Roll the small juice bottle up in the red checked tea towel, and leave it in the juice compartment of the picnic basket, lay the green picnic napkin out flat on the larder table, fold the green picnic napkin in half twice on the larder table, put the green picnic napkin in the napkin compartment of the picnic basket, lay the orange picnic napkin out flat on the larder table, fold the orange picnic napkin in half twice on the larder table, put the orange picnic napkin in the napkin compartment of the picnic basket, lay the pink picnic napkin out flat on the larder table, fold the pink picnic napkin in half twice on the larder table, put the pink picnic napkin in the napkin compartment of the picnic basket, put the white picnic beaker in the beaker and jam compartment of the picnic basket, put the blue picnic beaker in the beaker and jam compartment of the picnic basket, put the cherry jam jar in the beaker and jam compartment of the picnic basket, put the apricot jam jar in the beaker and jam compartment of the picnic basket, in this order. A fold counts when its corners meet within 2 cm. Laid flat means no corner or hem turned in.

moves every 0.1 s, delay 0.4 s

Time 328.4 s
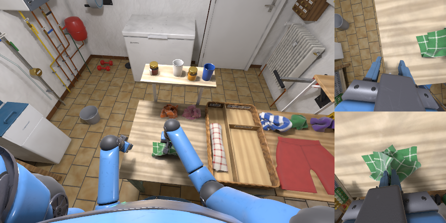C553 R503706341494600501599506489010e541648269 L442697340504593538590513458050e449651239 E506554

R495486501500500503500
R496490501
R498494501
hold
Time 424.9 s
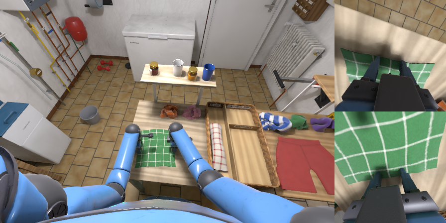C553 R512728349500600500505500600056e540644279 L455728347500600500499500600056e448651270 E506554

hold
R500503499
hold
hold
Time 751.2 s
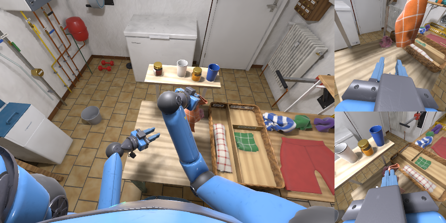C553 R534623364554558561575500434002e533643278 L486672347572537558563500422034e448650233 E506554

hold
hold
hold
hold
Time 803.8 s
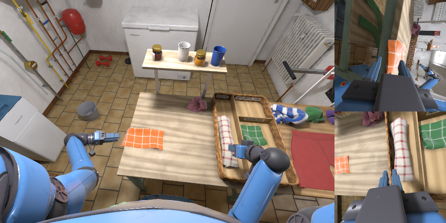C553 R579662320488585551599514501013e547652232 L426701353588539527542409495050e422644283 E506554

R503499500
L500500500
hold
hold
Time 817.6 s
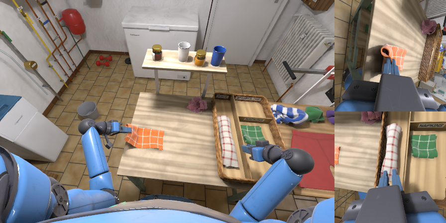C553 R591659318488585551599505515013e551652239 L449682355560573531579439491002e444652263 E506554

L512497499501500513500
L513496499501500514500
L513495499502500514500
L513496499502500514500
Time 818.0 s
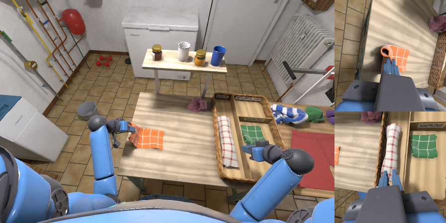C553 R590659318488585551599505515013e551652239 L454680354544583533590457490002e446652260 E506554

L512498499501500514500
L512499499501501513500
L513501500501501513500
L513502499501500514500
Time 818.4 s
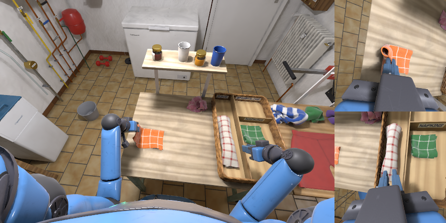C553 R590659318488585551599505515013e551652239 L460678354523591536597480489002e447653257 E506554

L513503499502500514500
L513503499502500513500
L513504499501500513500
L514505499501500514500
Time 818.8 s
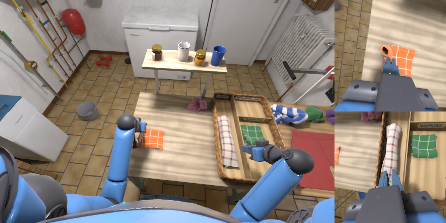C553 R591659318488585551599505515013e551652239 L465678353506593537599498489002e448653258 E506554

L514505499501500515500
L513505499501500514500
L512505499502500513500
L512506498502500512500
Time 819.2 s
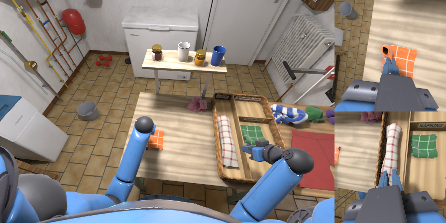C553 R590659318488585551599505515013e551652239 L471679353486591540597520489002e450652260 E506554

L512507499501500512500
L511509499501500512500
L511510499501500512500
L511509499501500512500
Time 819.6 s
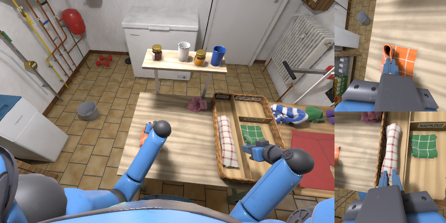C553 R590659318488585551599505515013e551652239 L477682352467584542591541490002e453652263 E506554

L510509499501500510500
L509510499501500509500
L507512500501500508500
L507513499500500507500
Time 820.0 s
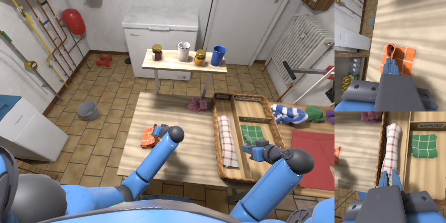C553 R591659318488585551599505515013e551652239 L482685352451576544581558491002e458651267 E506554

L507513500500500506500
L507512500501500506500
L506510499500501504500
L504507499500501503500
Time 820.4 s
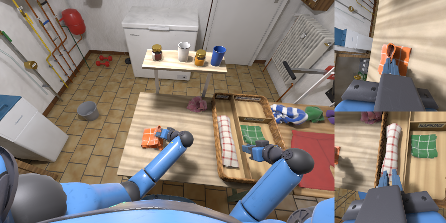C553 R590659318488585551599505515013e551652239 L486690352440567545572569493002e464650270 E506554

L502503500
L501501500
hold
hold
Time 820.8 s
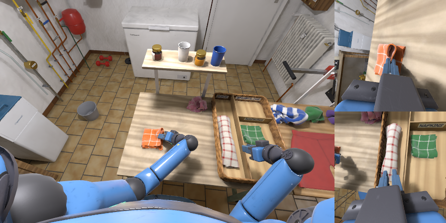C553 R590659318488585551599505515013e551652239 L489696351435561545565575493002e468648273 E506554

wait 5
L500500499
L500501498
L501501498
L501500498500499501500
hold
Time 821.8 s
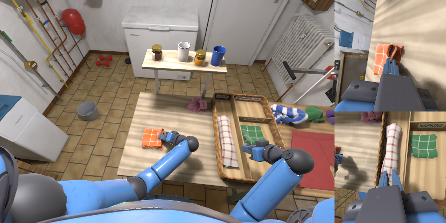C553 R591659318488585551599505515013e551652239 L490697351434560546564576493002e469648273 E506554

L500500499500500500500
hold
hold
L500500500
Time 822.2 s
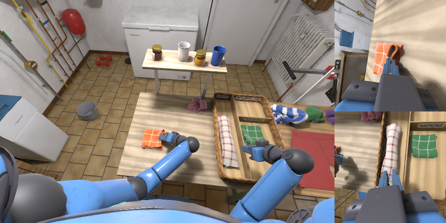C553 R591659318488585551599505515013e551652239 L490697350433559545564577493002e469648273 E506554

hold
hold
L500500500500500500514
L500500500500500500512
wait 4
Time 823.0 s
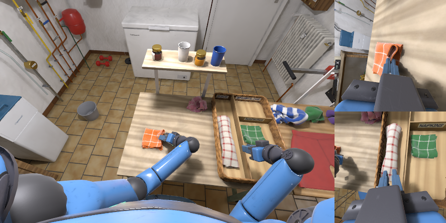C553 R590659318488585551599505515013e551652239 L490697350434560546564577493002e469648273 E506554

hold
hold
hold
hold
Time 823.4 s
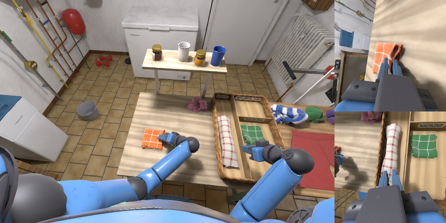C553 R590659318488585551599505515013e551652239 L490697350434559545564577493014e469648273 E506554

hold
L500499500
hold
L502498499
L503497498
L505496497
L506495496
L507493496
L507493496
L507494496
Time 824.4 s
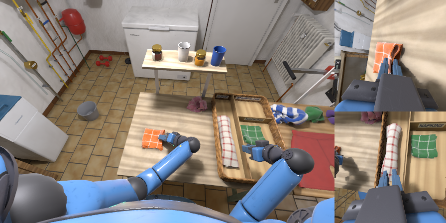C553 R591659318488585551599505515013e551652239 L492696349434559545564577493014e470648273 E506554

L506494496
L506494496
L506494496
L505495497
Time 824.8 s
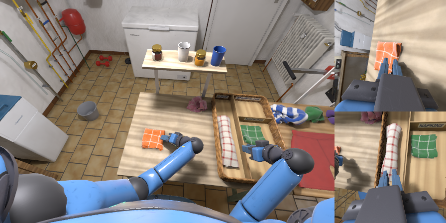C553 R590659318488585551599505515013e551652239 L495694348434560546564576493014e471648273 E506554

L503497498
L502498499
hold
hold
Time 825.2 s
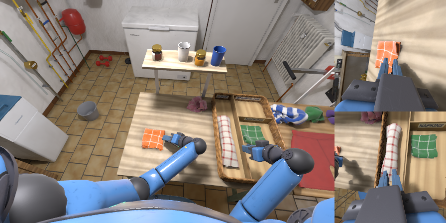C553 R590659318488585551599505515013e551652239 L497691346434560546564576493014e472647273 E506554

hold
L498500500499500498496
L496500501499499496500
L491500502497498491496
L488500503495498487497
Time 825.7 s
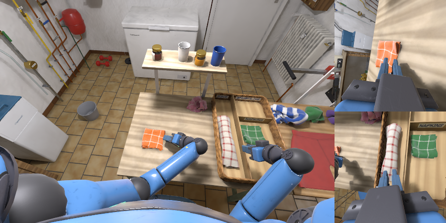C553 R590659318488585551599505515013e551652239 L498690346434559545564577493014e472647273 E506554

L486500503495498485500
L486500503495497485500
L486499503495497485500
L486498503495497485500
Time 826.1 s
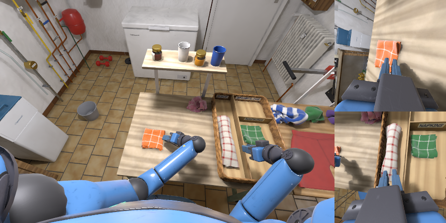C553 R590659318488585551599505515013e551652239 L495691346440568542572569492010e467649271 E506554

L486499503495498486500
L485501503495498487500
L484504503494498487500
L483505503494499487500
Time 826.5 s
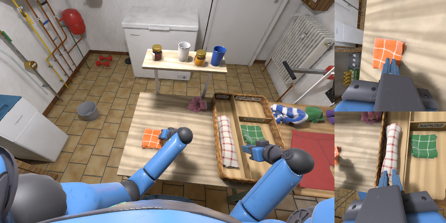C553 R591659318488585551599505515013e551652239 L489690348456583534586550490005e460650270 E506554

L483504504495499487500
L483504504495499487500
L484505503495499489500
L487505503496499491500
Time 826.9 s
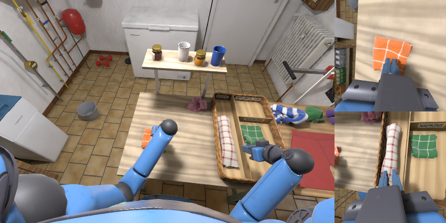C553 R590659318488585551599505515013e551652239 L483691349471592526594532489005e456651269 E506554

L493507502497499494500
L497510500
L499510500
L500509500
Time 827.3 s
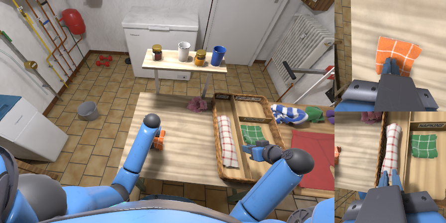C553 R591659318488585551599505515013e551652239 L476693351489598517599513489005e453651268 E506554

L500506500
L501504499
hold
L500500500
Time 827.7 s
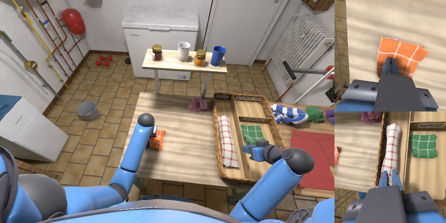C553 R590659318488585551599505515013e551652239 L473698352495599515599507489005e452652268 E506554

hold
hold
hold
L500502500
